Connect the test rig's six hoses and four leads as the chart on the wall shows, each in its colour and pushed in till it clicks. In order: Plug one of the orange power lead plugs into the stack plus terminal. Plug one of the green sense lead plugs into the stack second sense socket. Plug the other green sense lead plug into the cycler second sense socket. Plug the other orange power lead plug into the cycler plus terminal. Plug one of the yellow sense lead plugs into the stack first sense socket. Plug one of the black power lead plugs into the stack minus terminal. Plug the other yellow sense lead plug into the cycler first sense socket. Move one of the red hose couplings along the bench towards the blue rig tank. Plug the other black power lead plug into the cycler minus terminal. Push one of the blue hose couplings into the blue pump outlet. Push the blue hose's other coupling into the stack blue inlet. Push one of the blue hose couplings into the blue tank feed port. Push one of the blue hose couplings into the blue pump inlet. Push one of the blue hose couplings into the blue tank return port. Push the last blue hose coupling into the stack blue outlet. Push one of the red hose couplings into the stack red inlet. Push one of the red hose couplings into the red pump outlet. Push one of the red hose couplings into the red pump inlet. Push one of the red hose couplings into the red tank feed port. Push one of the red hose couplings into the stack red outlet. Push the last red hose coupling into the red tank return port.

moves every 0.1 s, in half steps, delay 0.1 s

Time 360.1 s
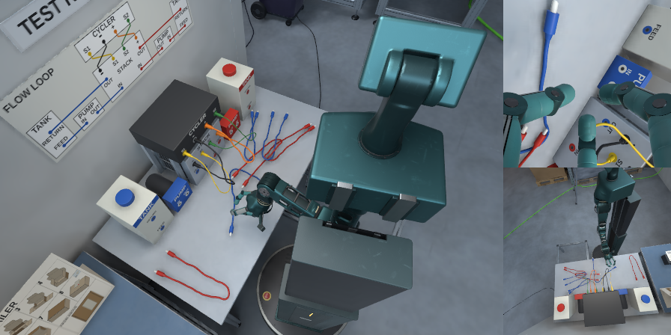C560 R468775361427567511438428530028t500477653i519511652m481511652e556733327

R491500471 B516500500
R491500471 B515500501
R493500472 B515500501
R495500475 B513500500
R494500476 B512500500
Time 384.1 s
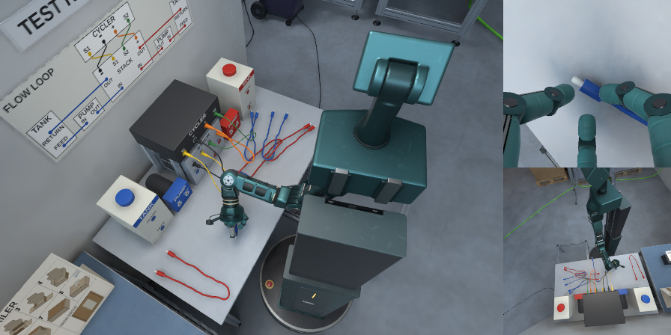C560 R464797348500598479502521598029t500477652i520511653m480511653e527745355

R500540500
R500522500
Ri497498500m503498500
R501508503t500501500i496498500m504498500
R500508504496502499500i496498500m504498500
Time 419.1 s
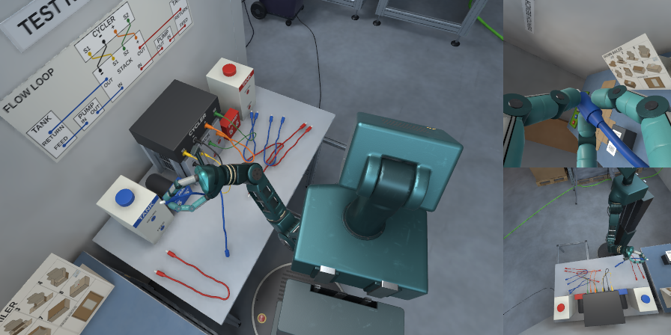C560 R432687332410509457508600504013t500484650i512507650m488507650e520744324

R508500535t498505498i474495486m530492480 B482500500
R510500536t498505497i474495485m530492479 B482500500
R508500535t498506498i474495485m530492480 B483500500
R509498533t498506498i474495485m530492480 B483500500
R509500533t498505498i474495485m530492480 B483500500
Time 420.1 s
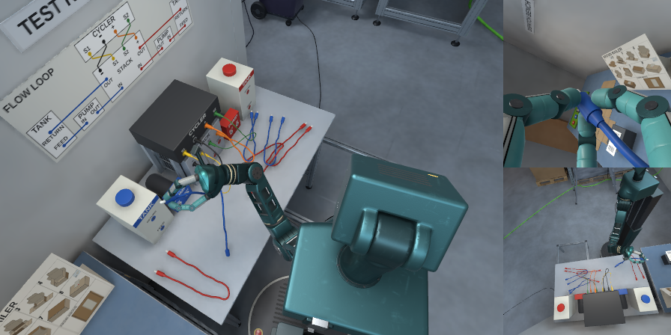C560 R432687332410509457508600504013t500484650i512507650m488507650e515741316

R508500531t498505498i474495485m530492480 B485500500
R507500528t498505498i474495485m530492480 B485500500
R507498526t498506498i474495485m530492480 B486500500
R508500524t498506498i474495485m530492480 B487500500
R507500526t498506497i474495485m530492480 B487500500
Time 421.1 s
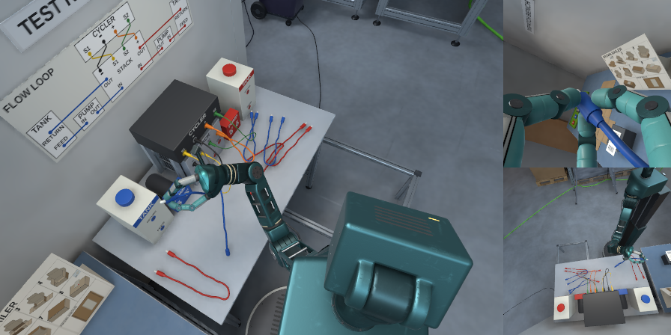C560 R432687333410509457508600504013t500484650i512507650m488507650e512737311

R506500519t498506497i474494485m530493480 B491500500
R504500517t498506497i474494485m530493480 B491500500
R503498514t498506497i474494485m530493480 B492500500
R503498514t498506498i474494485m530493480 B493500500
R504500512t498506498i474494485m530493480 B494500499
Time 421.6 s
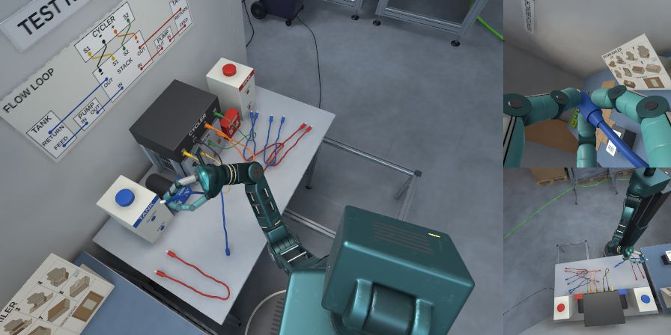C560 R432687333410509457508600504013t500484650i512507650m488507650e511735309

R505500510t498506498i474494485m530493480 B494500499
R503500510t498506497i474494485m530493480 B495500500
R502500507t498506497i474494485m530493480 B496500500
R502500507t498506497i474494485m530493480 B497500500
Rt498506497i474494485m530493480
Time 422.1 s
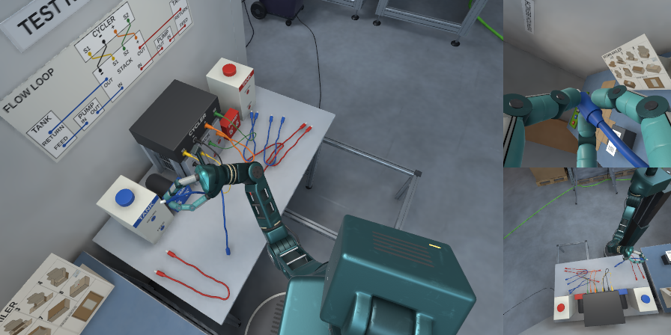C560 R432687333410509457508600504013t500484650i512507650m488507650e510734308

Rt498506497i474494485m530493480 B499500500
R501500503t498506497i474494485m530493480
Rt498506498i474494485m530493480
Rt498506498i474494485m530493480
Rt498506498i474494485m530493480
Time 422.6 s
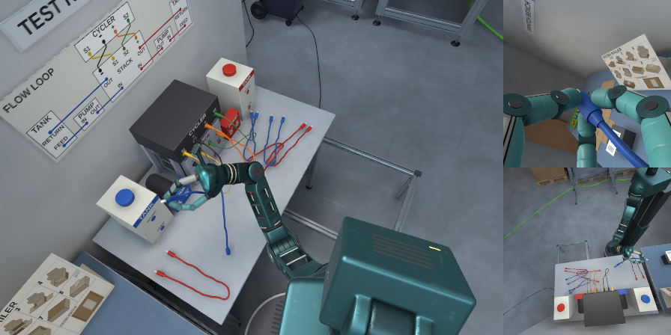C560 R433687333410509457508600504013t500484650i512507650m488507650e510734308

Rt498506497i474494485m530493480
Rt498506497i474494485m530493480
Rt498506497i474494485m530493480
Rt498506497i474494485m530493480
Rt498506497i474494485m530493480
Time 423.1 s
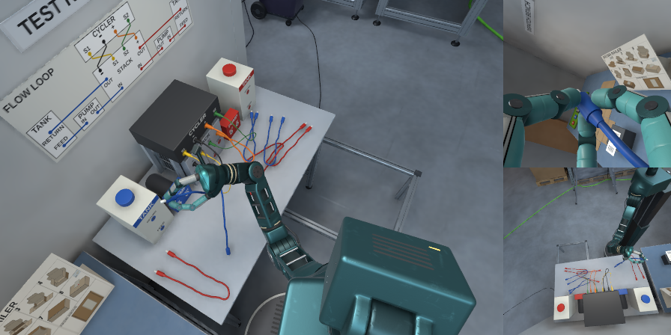C560 R433687333410509458508600504013t500484650i512507650m488507650e510734308

Rt498506498i474494485m530493480
Rt498506498i474494485m530493480
Rt498506498i474494485m530493480
Rt498506497i474494485m530493480
Rt498506497i474494485m530493480
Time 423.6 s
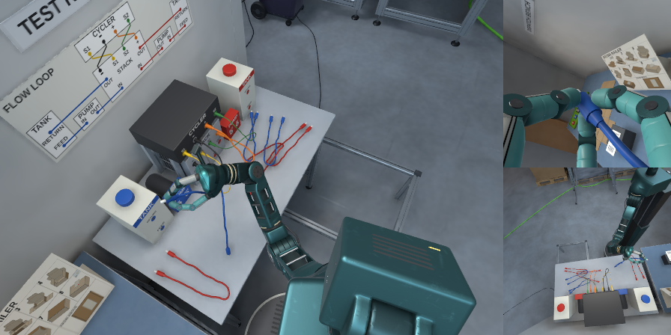C560 R433687333410509457508600504013t500484650i512507650m488507650e510734308

R500502500t498506497i474494485m530493480
R500508500t498506497i474494485m530493480e500508500
R500518500t498506498i474494485m530493480e500518500
R500528500t498506498i474494485m530493480e500530500
R500536500t498506497i474494485m530493480e500538500
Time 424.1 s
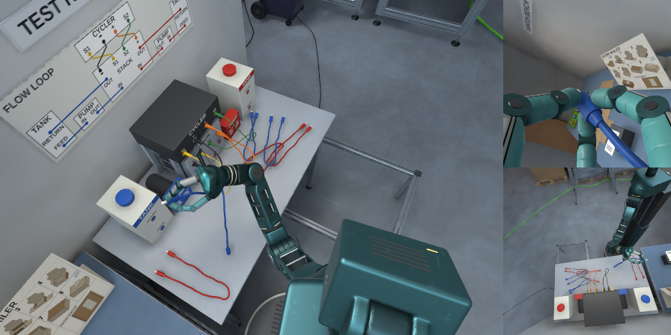C560 R433689333410509458508600504013t500484650i512507650m488507650e510736308

R500544500t498506497i474494485m530493480e500544500
R500552500t498506497i474494485m530493480e501546496
R500554500t498506498i474494485m530493480e501546496
R500546500t498506498i474494485m530493480e501544498
R501542498t498506497i474494485m530493480e500542500
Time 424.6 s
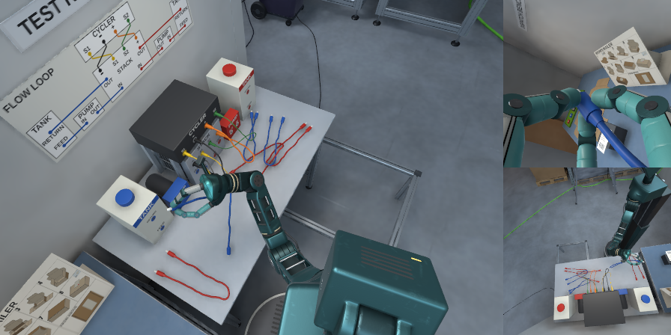C560 R432702333410509458508600504013t500484650i512507650m488507650e510747307

R501540498t498506497i474494485m530493480e500542500
R500544500t498506497i475494485m530493480e500542500
R500542500t498506497i474494485m530493480e500542500
R500538500t498506497i474494485m530493480e499540502
R500540500t498506497i474494485m530493480e500542500
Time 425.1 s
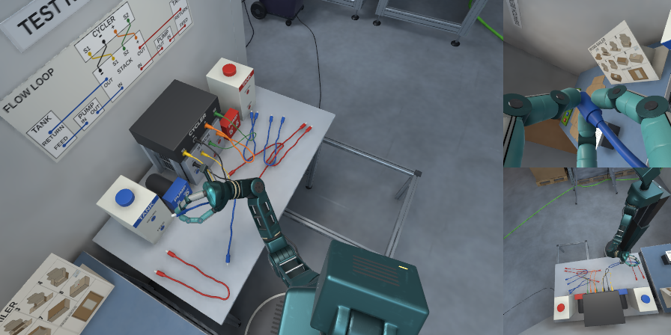C560 R433713333410509458508600504013t500484650i512507650m488507650e510758307

R502540501t498506497i474494485m530493480e500542500
R502544501t498506498i475494485m530493480e500542500
R500542500t498506498i475494485m530493481e500542500
R500542500t498507497i475494485m530493480e500542500
R500540500t498507497i475494485m530493480e500542500
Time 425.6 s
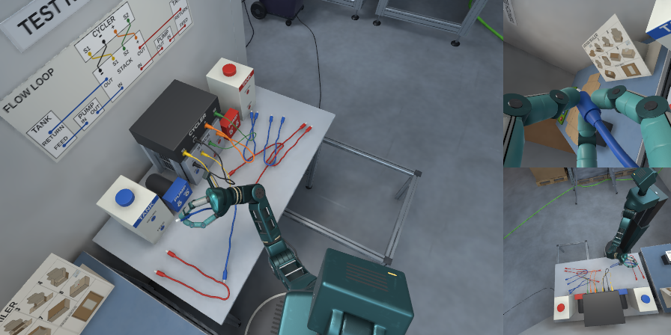C560 R433724333410509458508600504012t500483651i512507650m489506649e510769307

R500540500t499504498i482497491m522496487e500542500
R500540500t499504499i483497492m521496489e500542500
R500540500t499504498i483497491m523495486e500542500
R500542500t499504498i483497491m523495486e500542500
R500542500t499504498i482497491m523495486e500542500
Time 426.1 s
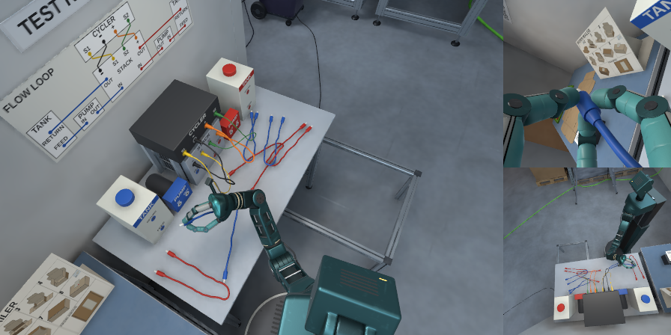C560 R433735333410509458508600504013t500483651i512507651m489506649e510780307

R501542498t499505498i482497491m523495487e500542500
R501540498t499505498i482497491m522495487e500542500
R500540500t499505498i482497491m522495487e500542500
R500536500t499505498i482496491m522495488e499540504
R500528500t499505498i482496491m522495488e498536506
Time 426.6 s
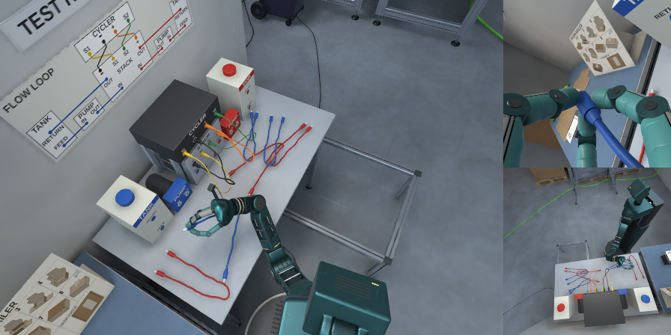C560 R433746333410509458508600504013t500483651i512507651m489506649e510792307

R500516500t499505498i482496491m522495488e499524504
R500506500t499505498i482496491m522495488
Rt499505498i482496491m522496488
Rt499505498i482496491m521496488
R500502500t499506498i482496491m521496488
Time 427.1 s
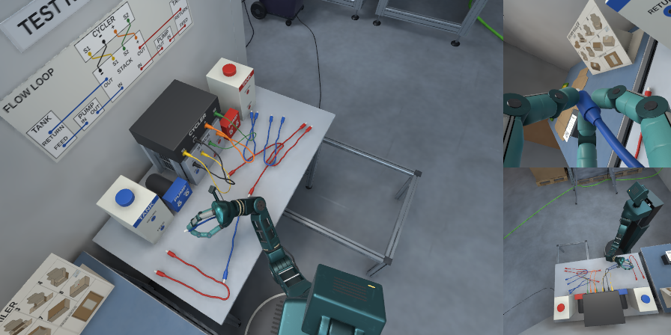C560 R433749333410509457508600504013t500482651i512507651m489506649e510797308

Rt499506498i482496490m521496488
Rt499506497i482496490m521496488
Rt499506497i482496490m521496488
Rt499506497i482496490m521496488
Rt499506497i482496490m521496488
